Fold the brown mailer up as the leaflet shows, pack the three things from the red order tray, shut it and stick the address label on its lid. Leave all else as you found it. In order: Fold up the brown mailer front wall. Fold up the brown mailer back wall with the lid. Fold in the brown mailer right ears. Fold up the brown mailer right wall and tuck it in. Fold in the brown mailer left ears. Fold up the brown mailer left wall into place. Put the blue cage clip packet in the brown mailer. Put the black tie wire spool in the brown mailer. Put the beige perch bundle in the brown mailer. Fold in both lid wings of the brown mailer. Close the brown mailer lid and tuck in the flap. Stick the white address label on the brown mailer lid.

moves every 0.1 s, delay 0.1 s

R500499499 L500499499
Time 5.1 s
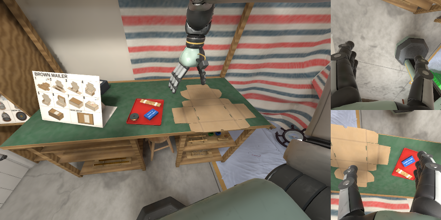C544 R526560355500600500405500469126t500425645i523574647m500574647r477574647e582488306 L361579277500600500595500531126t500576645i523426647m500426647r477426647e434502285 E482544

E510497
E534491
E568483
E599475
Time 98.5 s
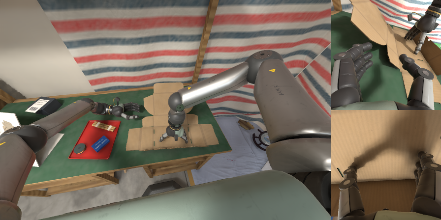C550 R514652322500600500600500508126t500424645i523574647m500574646r477574646e576542330 L455638364598520504508479402060t500540645i523462647m500462647r477462647e395580289 E490550

L499499499
Rt500502501m500499501
R501503499
Ri500498500
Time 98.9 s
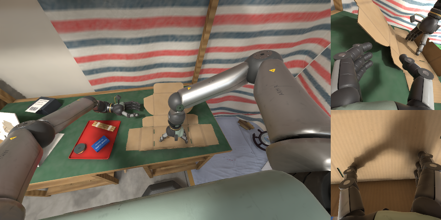C550 R514652322500600500600500508126t500424645i523574647m500574647r477574646e577542330 L455638365598521504508479403060t500540645i523462647m500462647r477462647e395579289 E490550

Rr500498501 L508501500
Rt500502500 L519504500
L527506500
L529506500
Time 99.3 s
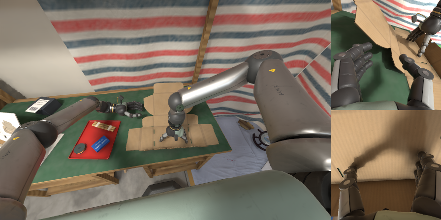C550 R514652322500600500600500508126t500424645i523574646m500574647r477574646e576542330 L462640365598521503508479403060t500540645i523462647m500462647r477462647e397582290 E490550

L529506501
Rt500503501 L529506500e510508502
L528507499
Ri500498501 L528506499
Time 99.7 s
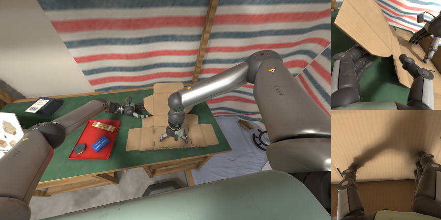C550 R514652322500600500600500508126t500424644i523574646m500574647r477574646e576542331 L474643366598521503508479403060t500540645i523462647m500462647r477462647e401585291 E490550

Rm500498500 L521504496
L510501490
L502500485
Rt500503502r500498501 L501500484
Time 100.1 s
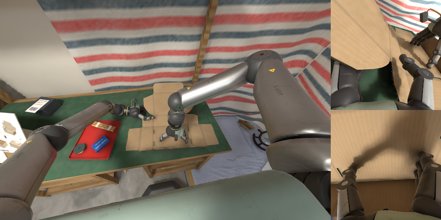C550 R514652322500600500600500508126t500424644i523574646m500574646r477574646e576542330 L479644363598521504508479403060t500540645i523462647m500462647r477462647e400588288 E490550

Ri500498501 L502499483
L502498484
L501500484501500500500
L502499486
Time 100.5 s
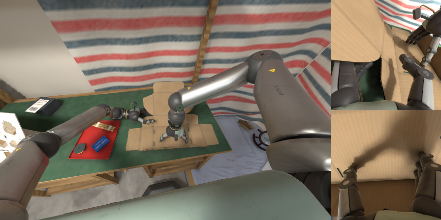C550 R514652322500600500600500508126t500424645i523574646m500574646r477574647e576542330 L480644356598521504508480402060t500540645i523462647m500462647r477462647e394590283 E490550

Ri500498501 L502500487501500500500
Rm500498501 L502499488502500500500
L502500487
L502500488502500500500i500502499
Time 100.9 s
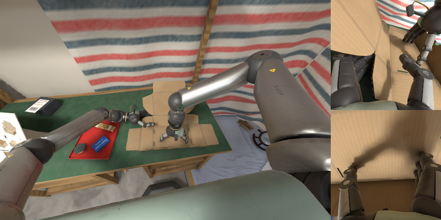C550 R514652322500600500600500508126t500424645i523574647m500574646r477574647e576542331 L481644351598521504508481402060t500540645i523461647m500462647r477462647e391592278 E490550

L501500491
L501499495
hold
Li500503500
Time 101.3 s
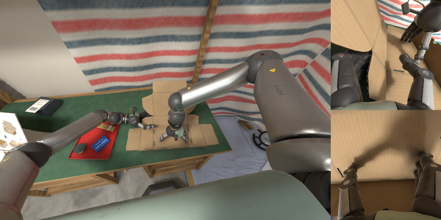C550 R514652322500600500600500508126t500424645i523574647m500574646r477574647e576542331 L481644349598521505508483402060t500540645i523461646m500462647r477462647e389592276 E490550

Lt500499500i500501500m500501500r500501500
Rm500498501 Lt500496499m500504499r500504499
L501500498501500500500t500495499i500500501m500505499r500505499
L501500496502500500500t500495500m500505500r500505500
L501500495t500495500m500505500r500505500
Rr500497501 L502499496502500500500t500495500i500500499m500504500r500505500
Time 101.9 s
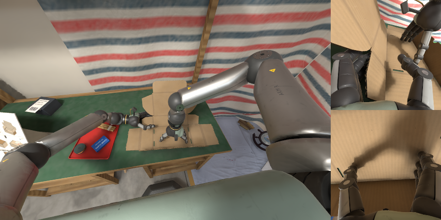C550 R514652322500600500600500508126t500424645i523574647m500574646r477574647e576542331 L481644348598521505509484402049t500535645i523459647m500468646r477468647e389593275 E490550

Rm500498501 L502499496t500495500i500500499m500505500r500505500
Rm500498502 L502500497t500495500r500505500
L501500498t500495500m500499500r500505500
Lt500495500m500499500r500505500
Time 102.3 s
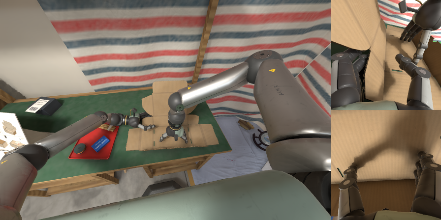C550 R514652322500600500600500508126t500424645i523574647m500574647r477574647e576542331 L481644347598520506509486401042t500529645i523459646m500470647r477474646e388593274 E490550

Rm500498501 Lt500495500r500505500
L501499499t500495500r500505500
Rm500498500 Lt500495500r500505500
Lt500495500r500505500
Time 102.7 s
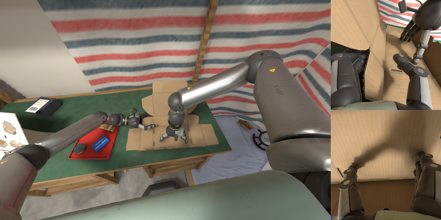C550 R514652322500600500600500508126t500424645i523574647m500574647r477574647e576542331 L481644347598520505509486401038t500524645i523458646m500468647r477479647e388593274 E490550

Lt500495500r500499500
Rr500498501 Lt500495500r500499500
Lt500495500
Lt500495500
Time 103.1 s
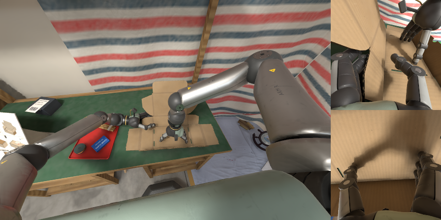C550 R514652322500600500600500508126t500424645i523574647m500574647r477574647e576542331 L481644347598520505509486401033t500518645i523458646m500468647r477479647e388593274 E490550

Rt500503500i500499501m500498500 Lt500495500
Lt500495500
Lt500495500
Rt500502501i500498501 Lt500495500
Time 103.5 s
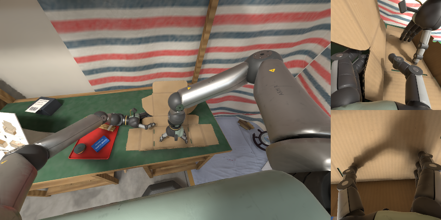C550 R514652322500600500600500508126t500425644i523574647m500574646r477574647e576542331 L482644347598520505509486401027t500513645i523458646m500468647r477479647e388593274 E490550

Rm500498501 Lt500495500
Lt500495500
Lt500495500
Ri500498500 Lt500496498i500504500m500503500r500504499
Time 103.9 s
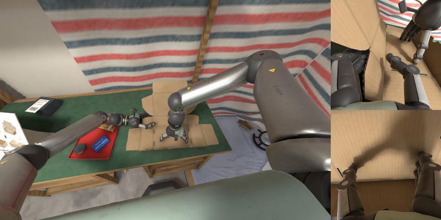C550 R514652322500600500600500508126t500425645i523574647m500574646r477574647e576542331 L482644347598520505509486401022t500508645i523458646m500468647r477478647e388593274 E490550

Lt500487492i500509499m500509498r500509497
Lt500479486i500515499m500515497r500515495
Lt500478485i500516498m500516496r500515495
Lt500484489i500514498m500514496r500515495
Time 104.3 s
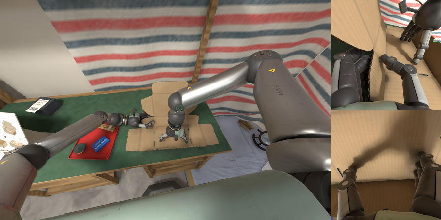C550 R514652322500600500600500509126t500424645i523574647m500574646r477574647e576542331 L482644347598520505509486401000t500494637i523469646m500477645r477486645e388593274 E490550

Rt500502502m500499501 Lt500487493i500511498m500512497r500514496
Lt500487492m500512497r500514495
Lt500486492m500512497r500514495
Lt500485490i500511497m500513496r500515494
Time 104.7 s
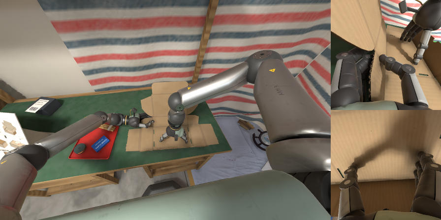C550 R514652322500600500600500509126t500425646i523573647m500574647r477574647e576542331 L481644347598521506509486401000t500493638i523470646m500478645r477486645e388593274 E490550

Ri500499501
Rt500501500 Lt500488493i500507499m500509498r500512496
Lt500519505i500500501m500501500r500501500
Lt500518505i500501500
Rt500501500i500499500 Lt500517504m500501500r500501500
Lt500517503i500500499
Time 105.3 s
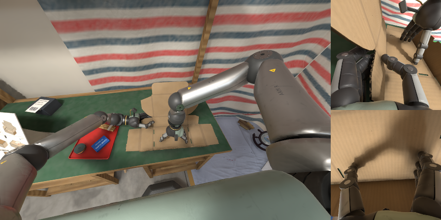C550 R514652322500600500600500509126t500425645i523574647m500574647r477574647e576542331 L481644347598521506509486401010t500505642i523470646m500478646r477486646e388593274 E490550

Rt500501500 Lt500507502
Lt500502501
hold
Rm500499500
hold
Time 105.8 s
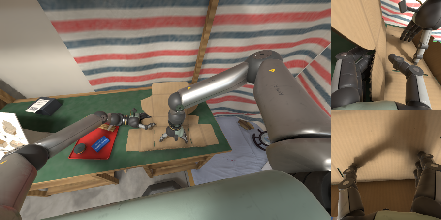C550 R514652322500600500600500509126t500424645i523574647m500574647r477574647e576542331 L481644347598520505509486401019t500513644i523469645m500477646r477485646e388593274 E490550

hold
Rr500499500 Lt500499499i500509501m500508501r500509500
Lt500499500i500507503m500508502r500508501
Li500507502r500508501
Lt500499500i500508502r500509500
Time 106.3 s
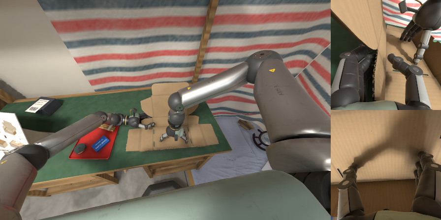C550 R514652322500600500600500509126t500424645i523574646m500574646r477574646e576542331 L481644347598520506509486401013t500513644i523475648m500482648r477489648e388593274 E490550

Li500510501r500512498
Ri500500501r500498501 Li500511499r500513495
Rm500499501 Li500513498r500510495
Li500514496r500504497
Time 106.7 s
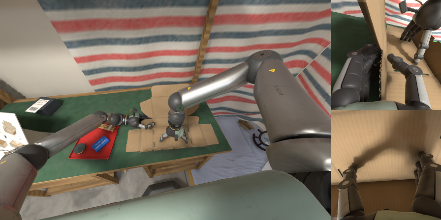C550 R514652322500600500600500509126t500424645i523574647m500574646r477575646e576542331 L481644347598521506509486401009t500512643i523486648m500485648r477495647e388593274 E490550

Ri500499500 Li500514496r500498498
Li500515494r500493499
Li500514494r500492499
Rt500501501 Lt500498499i500511495r500496501
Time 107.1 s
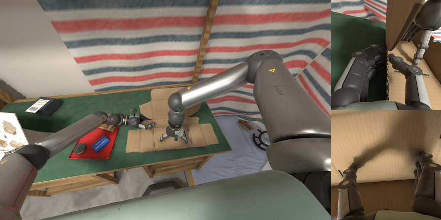C550 R514652322500600500600500509126t500424645i523574647m500574647r477574646e576542331 L482644347598520505508485401010t500513644i523495646m500485648r477491645e388593274 E490550

Ri500499500m500499500 Lt500496498i500508495r500500501
Lt500494498i500504497r500503501
L500500500501500500500t500503501i500499500m500505498r500500501
Li500498501m500509499r500503500
